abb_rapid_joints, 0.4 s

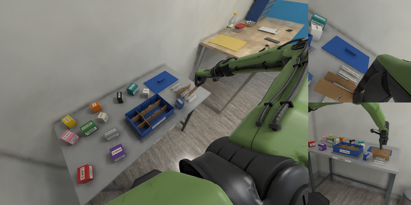R joints -47 111 79 20 102, 497 -527 151, 6 1 -100, 98 21 6, 0, tips 15 39 124, 17 52 126, 6 44 63, -10 43 56. Torso joints 736. Base. Head -25 52. Camera 118 -33 664, 56 -26 -79, -42 -91 0
MoveAbsJ [-47.2,110.9,78.7,19.5,102.0], vmax, fine, tool0;
g_MoveTo 0.0;
Set_thumb [14.9,38.8,124.4];
Set_index [17.0,51.7,125.7];
Set_middle [6.5,44.5,63.1];
Set_ring [-9.9,42.6,55.7];
Set_torso [736.0];
Set_base [0.0,0.0,0.0];
Set_head [-25.1,52.1];

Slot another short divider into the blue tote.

MoveAbsJ [-47.4,111.4,79.0,19.1,102.4], vmax, fine, tool0;
Set_thumb [15.9,49.5,121.4];
Set_index [18.4,41.4,121.9];
Set_middle [6.5,44.5,63.0];
Set_ring [-9.9,42.7,55.6];
Set_base [0.0,0.0,2.9];
